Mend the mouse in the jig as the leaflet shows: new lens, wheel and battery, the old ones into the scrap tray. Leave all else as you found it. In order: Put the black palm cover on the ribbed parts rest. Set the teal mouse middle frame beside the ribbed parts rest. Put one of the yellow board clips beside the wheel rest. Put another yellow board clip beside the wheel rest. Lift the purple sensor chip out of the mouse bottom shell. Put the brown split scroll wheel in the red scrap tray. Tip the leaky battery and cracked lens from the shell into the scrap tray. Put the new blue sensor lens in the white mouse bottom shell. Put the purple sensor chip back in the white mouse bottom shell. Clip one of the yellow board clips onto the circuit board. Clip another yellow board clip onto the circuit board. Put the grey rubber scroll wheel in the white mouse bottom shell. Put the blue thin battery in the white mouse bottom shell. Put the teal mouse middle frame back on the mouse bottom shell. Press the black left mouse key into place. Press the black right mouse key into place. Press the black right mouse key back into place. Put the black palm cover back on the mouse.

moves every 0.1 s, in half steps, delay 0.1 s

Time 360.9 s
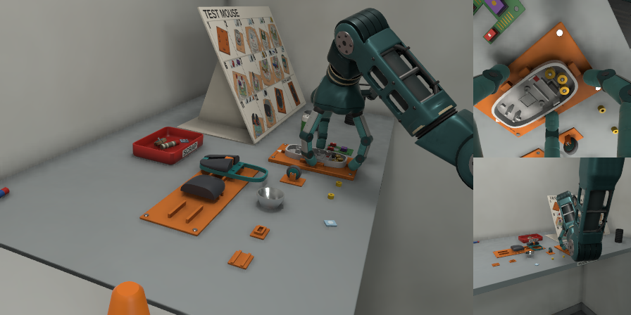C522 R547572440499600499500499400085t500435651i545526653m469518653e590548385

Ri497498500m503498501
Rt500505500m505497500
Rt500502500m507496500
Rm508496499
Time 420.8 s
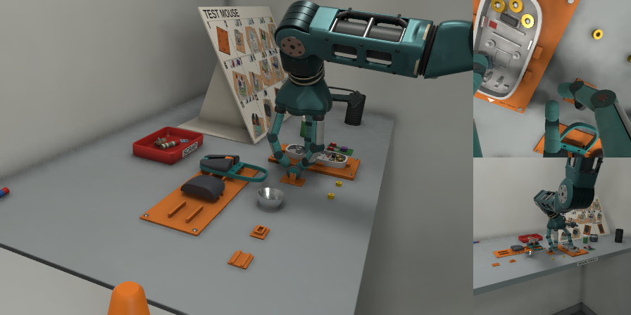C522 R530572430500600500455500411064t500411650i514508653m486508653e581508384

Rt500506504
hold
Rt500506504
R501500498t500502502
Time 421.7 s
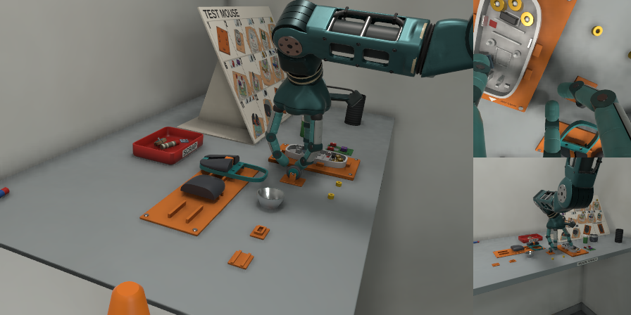C522 R529572430500600500454500411064t500412652i514508653m486508653e580507384

Rt500498498
R499500502500504500500t500499498
R497500503500508500500
R495500503500508500500t500499500
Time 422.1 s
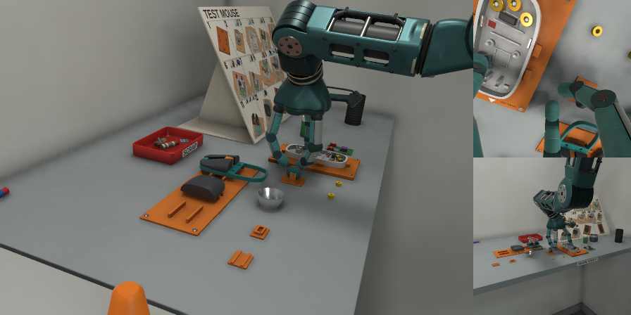C522 R529572430500600500453500411064t500411650i514508653m486508653e580507385

R495498503500508500500t500503503
R495498503500508500500t500506504
R497500503500508500500
R497500503500508500500t500501501
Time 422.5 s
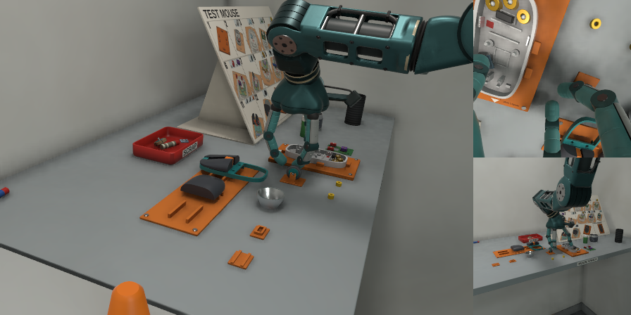C522 R528572431500600500448500415063t500413652i514508653m486508653e578506386

R496500501497508501500t500497499
R496502501497508501500t500493497
R497502503500508500500t500492496
R497502503500506500500t500494496
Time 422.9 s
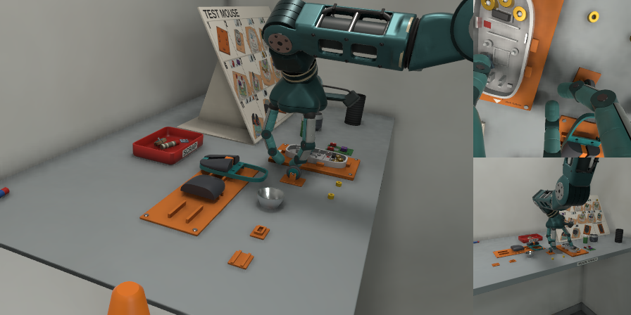C522 R527572431499600500443499418064t500412651i514508653m486508653e576505387

R497500503500508500500t500496497
R497500503500508500500t500498498
R497500503500508500500t500500499
Rt500502501
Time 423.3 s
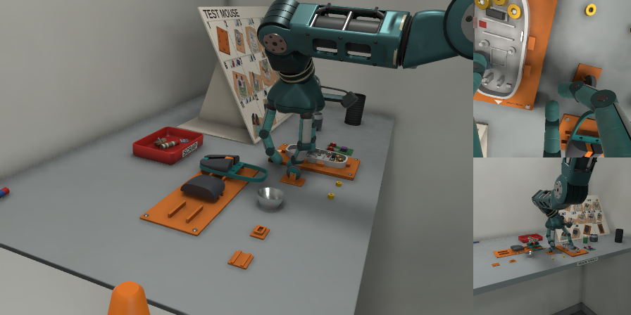C522 R527572432500600500438500421065t500410649i514508653m486508653e574505388

Rt500504503
Rt500504503
Rt500502502
hold
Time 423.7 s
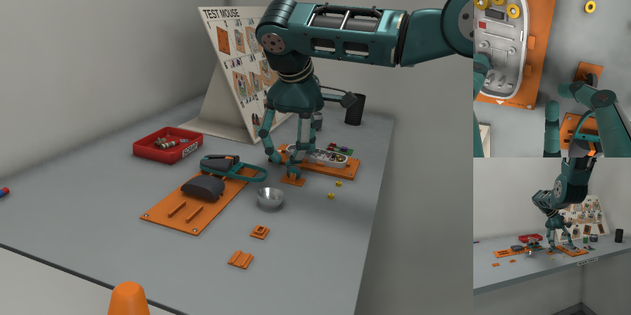C522 R526572432500600500437500423064t500412651i514508653m486508653e573504388

Rt500499500
Rt500499499
Rt500498499
Rt500498498
Rt500499498
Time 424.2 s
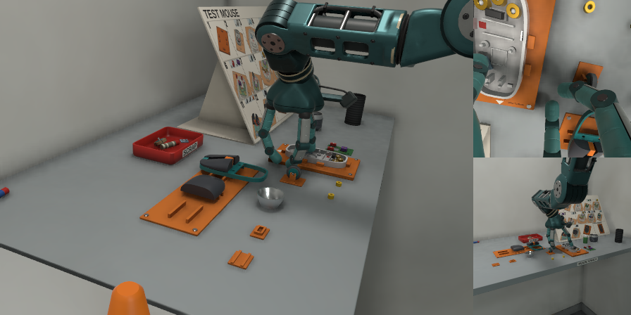C522 R526572432500600500437500423065t500411651i514508653m486508653e573504388

Rt500501499
Rt500502501
Rt500503502
R499500502
hold
R499500502t500501502
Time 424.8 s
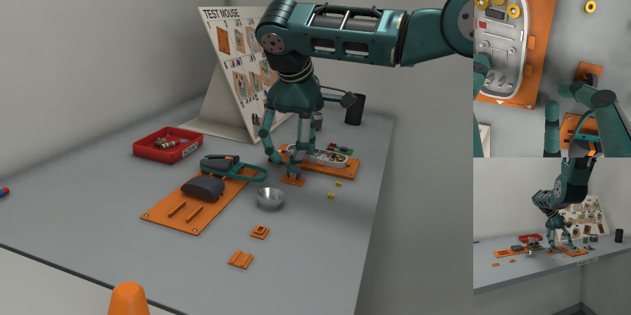C522 R526572432500600500437500423063t500413651i514508653m486508653e573504388

R499500504t500502502
Rt500501502
R499500502t500499500
R499502502t500497498
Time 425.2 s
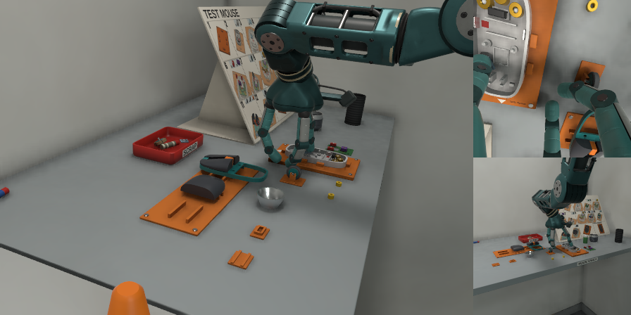C522 R526572433500600500437500423063t500413653i514508653m486508653e573504389

R497502501t500498498
Rt500498498
R499500502t500498498
Rt500498498
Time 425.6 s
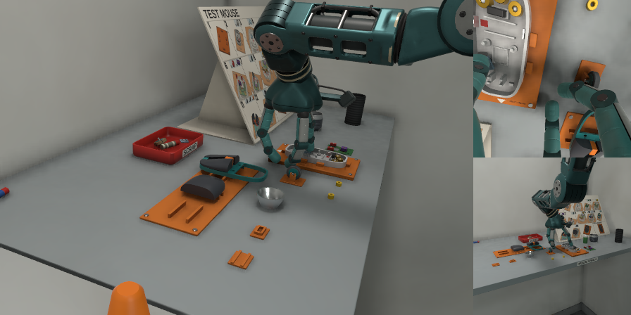C522 R526572433500600500436500423064t500412651i514508653m486508653e573504389

Rt500498498
Rt500497498
Rt500496499
Rt500500501
Rt500504503
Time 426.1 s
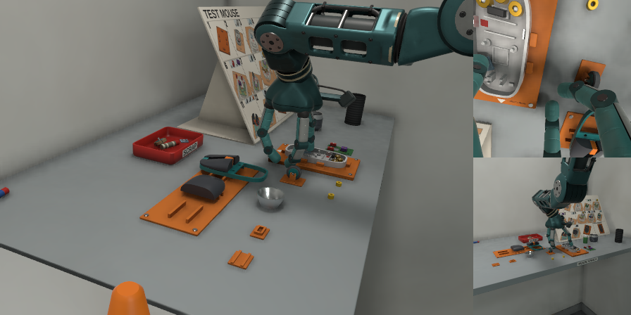C522 R526572433499600500436500423064t500412650i514508653m486508653e573504389

Rt500504503
Rt500503502
Rt500499500
Rt500496498
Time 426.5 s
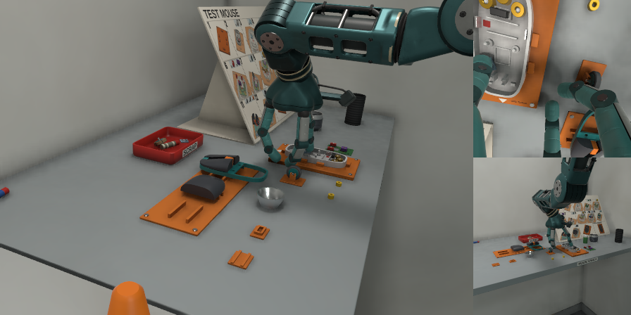C522 R526572433500600500437500423062t500414653i514508653m486508653e573504389

Rt500494497
R500500500t500497498
R502498501t500498498
R502496501t500498498
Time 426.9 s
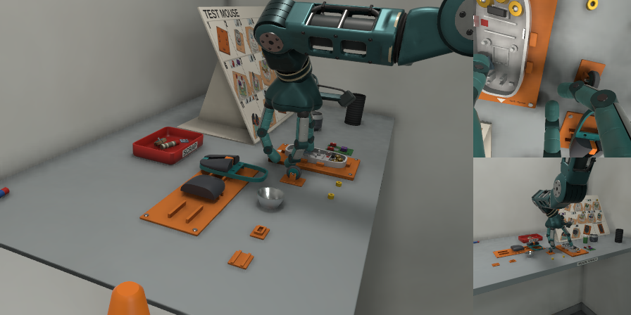C522 R526572433500600500437500423064t500412651i514508653m486508653e573504389

R503494499t500498498
R503494497t500497498
R504498495t500500501
R502500494t500502502
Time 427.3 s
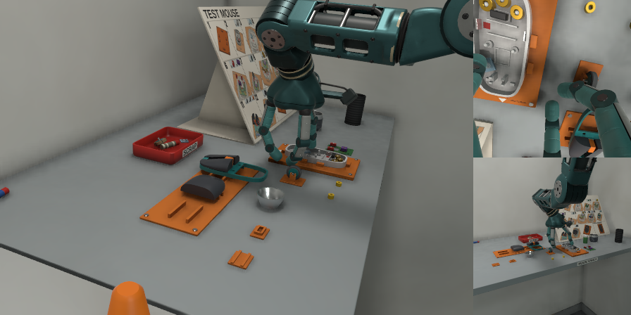C522 R526571432499600500437500423065t500410649i514508653m486508653e573504388

R502502494t500503502
R501504496
R501504498
hold
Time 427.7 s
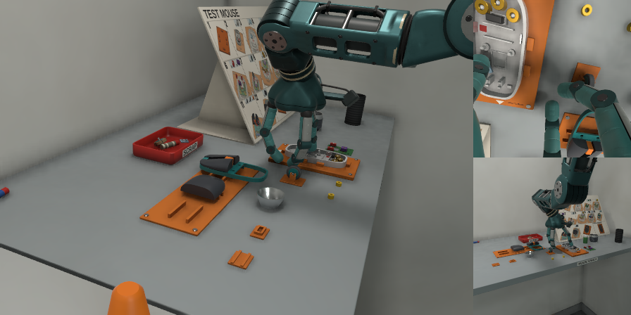C522 R527571432499600500437500423063t500413651i514508653m486508653e574505388

R500502500
R500502500
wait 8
R501502498
hold
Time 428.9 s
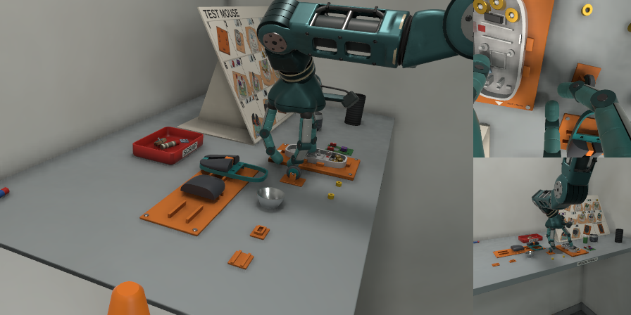C522 R527572431499600500437500423063t500413651i514508653m486508653e574505388

R499500497
R499500496
R499500496t500499500
R499500496t500501500
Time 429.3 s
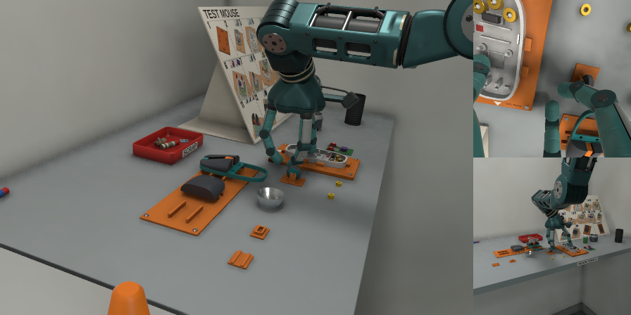C522 R527572431500600500437500423063t500413651i514508653m486508653e574505387

R499500497
R499500497
hold
hold
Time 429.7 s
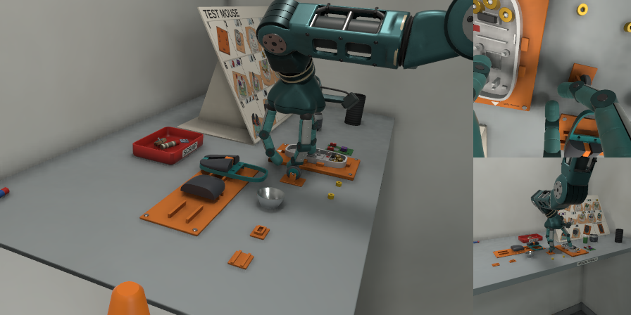C522 R527572430500600500437500423062t500414651i514508653m486508653e574505387

hold
hold
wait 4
R500496500
R500494500
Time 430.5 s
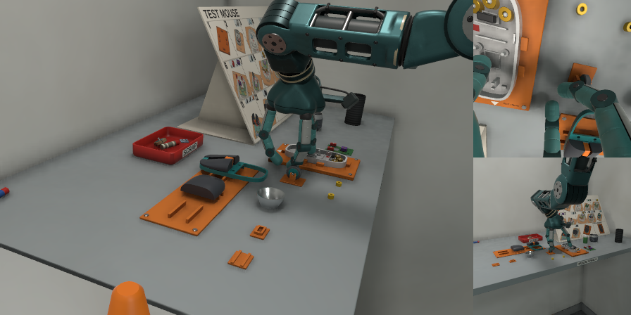C522 R526572430499600500437500423062t500414651i514508653m486508653e574505387

R500492500
R501492504
R502492507
R501492509
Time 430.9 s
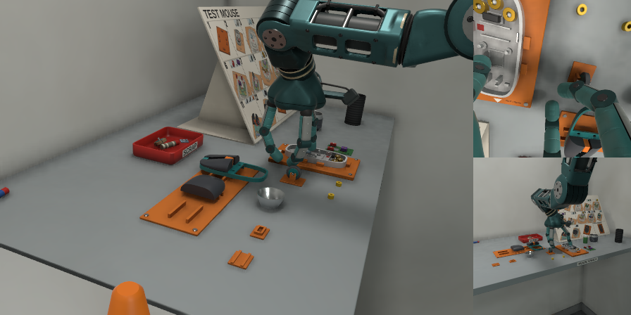C522 R527570431499600500437500423062t500414651i514508653m486508653e574505387

R501496511
R501498509
R501498504
hold
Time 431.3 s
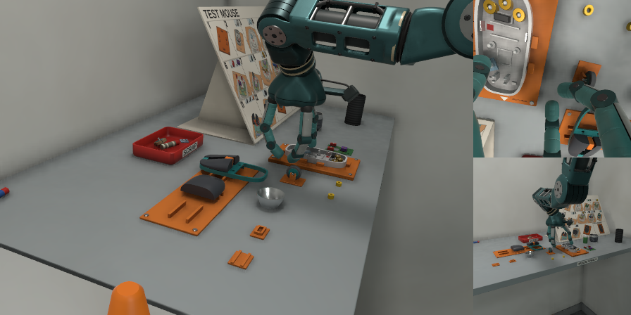C522 R527569433499600500437500423062t500414651i514508653m486508653e574504388

hold
R500500500
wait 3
R498502499
R496504499
R494506498
R496506499
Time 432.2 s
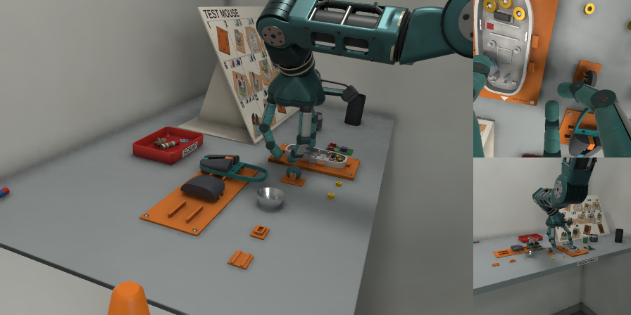C522 R526570433500600500437500423062t500414651i514508653m486508653e574504388

R498504499
R498504499
R498506499
R498506499
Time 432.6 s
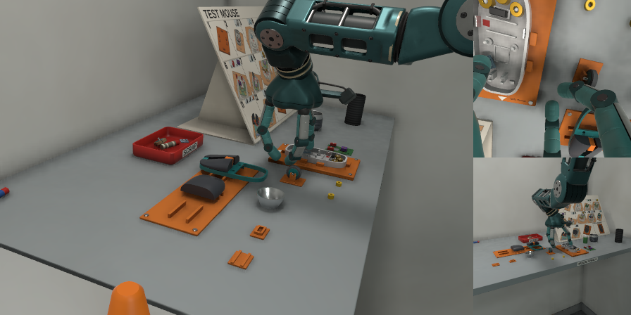C522 R526571433499600500437500423062t500414651i514508653m486508653e573504389

R500504500
R499504502
hold
Rt500498500
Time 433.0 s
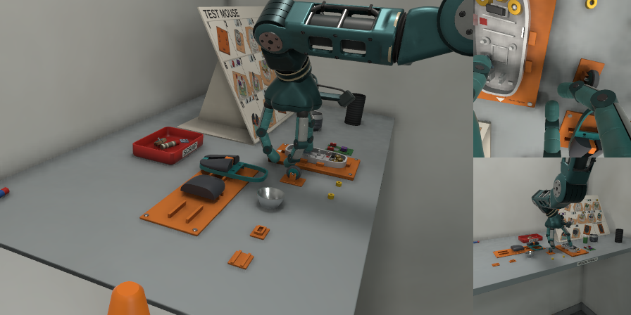C522 R525572433500600500437500423062t500414651i514508653m486508653e572504389

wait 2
Rt500497500
Rt500497499
Rt500497498
Rt500498498
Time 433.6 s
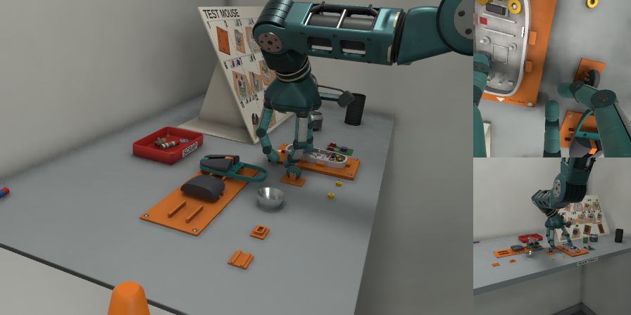C522 R525572433500600500437500423064t500411652i514508653m486508653e572504389

Rt500498498
Rt500498498
R501500503t500499498
Rt500500499
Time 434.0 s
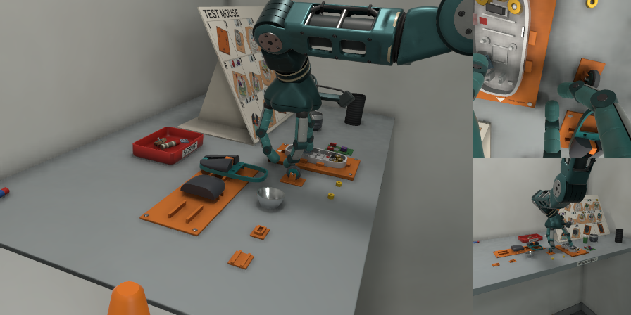C522 R525572433500600500437500423064t500411650i514508653m486508653e572504389

R501500504
Rt500502502
R499498504t500506504
Rt500506504
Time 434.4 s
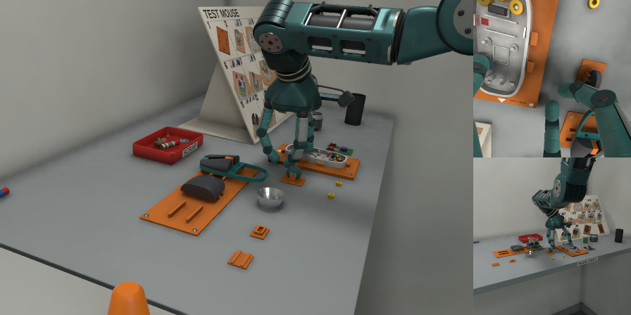C522 R526572433500600500437500423063t500413650i514508653m486508653e572503389

R499500502
R499502502t500500501
R499504502t500494498
R499504504t500489495
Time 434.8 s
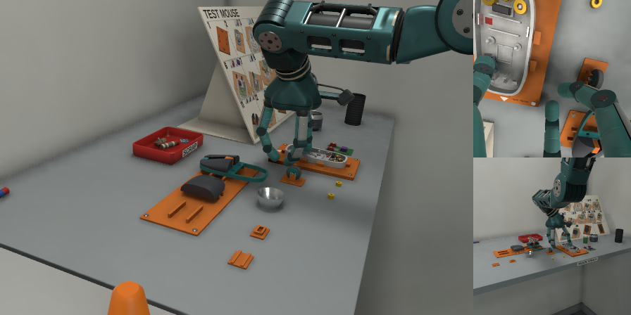C522 R526572434500600500437500423061t500417654i514508653m486508653e572503389

Rt500494497
R498502506t500498498
R499502508t500498498
Rt500498498
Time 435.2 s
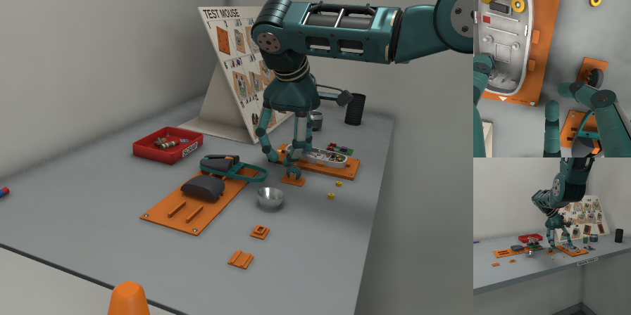C522 R525572434500600500436500423062t500414653i514508653m486508653e571503390

Rt500495497
Rt500490495
Rt500488495
Rt500491497
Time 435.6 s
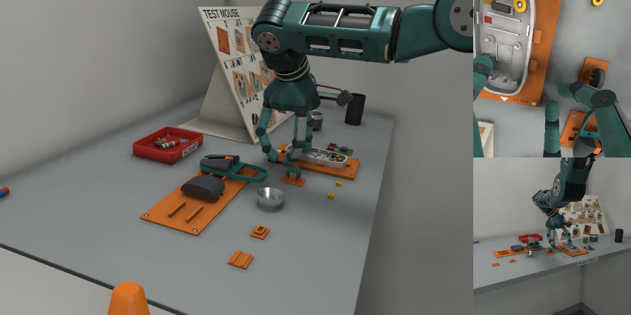C522 R525572434500600500436500423061t500415651i514508653m486508653e571503390

Rt500495498
Rt500496499
hold
Rt500497500
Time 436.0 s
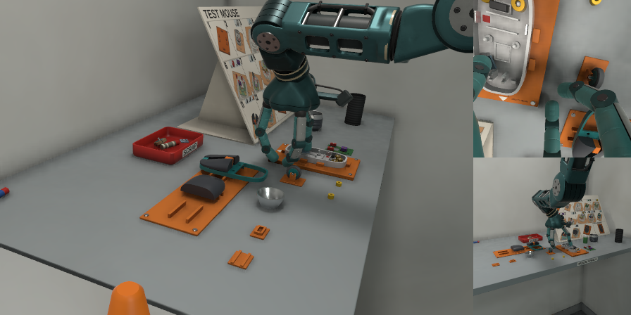C522 R525572434500600500436500423062t500415652i514508653m486508653e571503390

Rt500494498
Rt500491496
R501502503t500488494
R501502503
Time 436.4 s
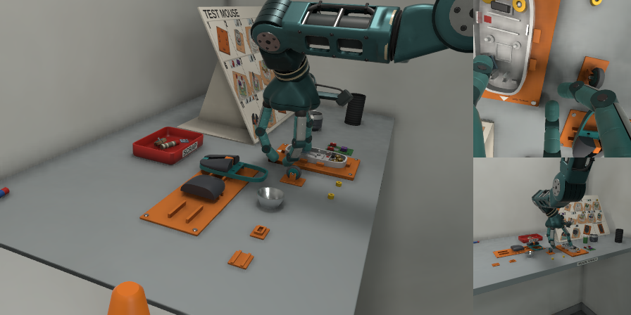C522 R525572434500600500436500423062t500415653i514508653m486508653e571503390

R502502501t500488494
Rt500488494
R504500501
R506500502
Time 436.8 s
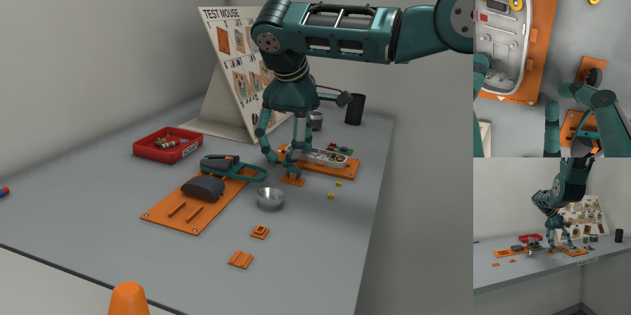C522 R525572433500600500437500423064t500412651i514508653m486508653e572503389

R508500503
R508500503t500491496
R508500503t500492497
R508500503t500494497
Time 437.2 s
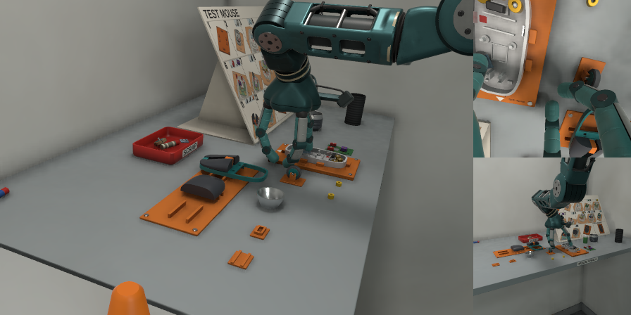C522 R525572433499600500437499422065t500411651i514508653m486508653e572504389

R509500503t500495497
Rt500498498
R508502503t500498497
hold
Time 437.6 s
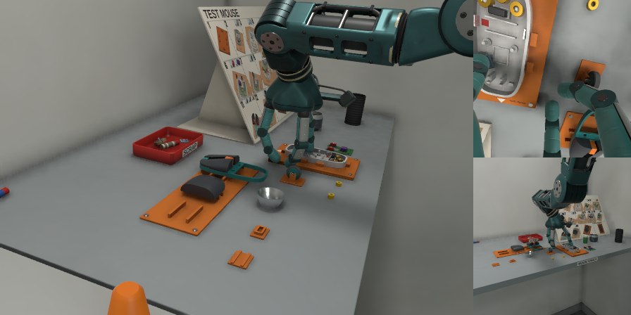C522 R526572433499600500437500422063t500413651i514508653m486508653e573504389

Rt500496498
Rt500498501
Rt500505504
Rt500506504
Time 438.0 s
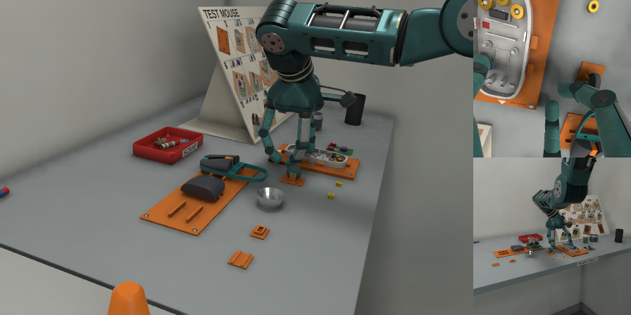C522 R526572433500600500437500423063t500413651i514508653m486508653e573504389

R502502501t500502502
Rt500497500
Rt500493497
Rt500497498
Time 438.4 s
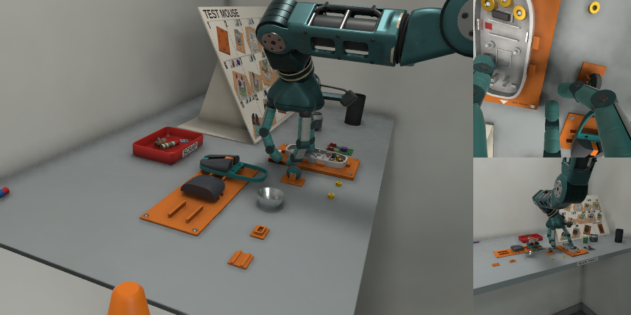C522 R527572433500600501437500423062t500415654i514508653m486508653e573504389

Rt500498498
Rt500498498
Rt500498498
Rt500498498
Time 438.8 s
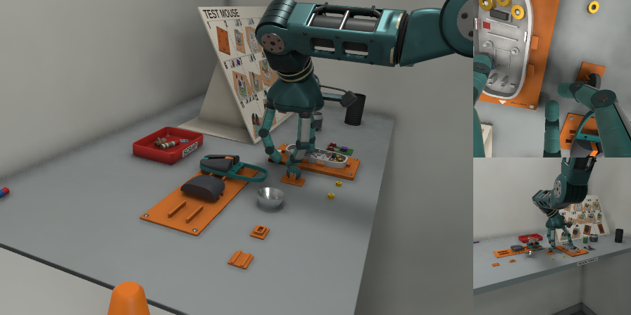C522 R527572433500600500437500423062t500414652i514508653m486508653e573504389

R497502501t500495497
Rt500493497
R497500503
R497498503t500497500
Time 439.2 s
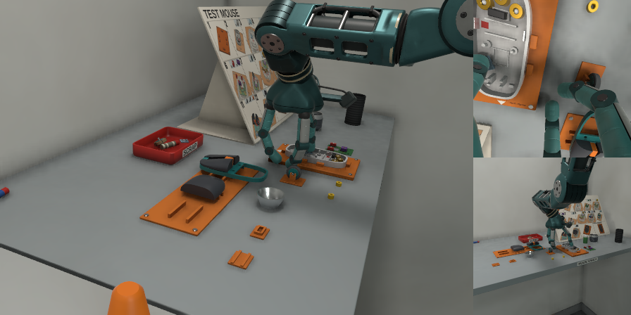C522 R526572433500600500437500423064t500412650i514508653m486508653e573504389

R496498505t500499501
Rt500500501
R496500505t500499500
R494500504t500497499
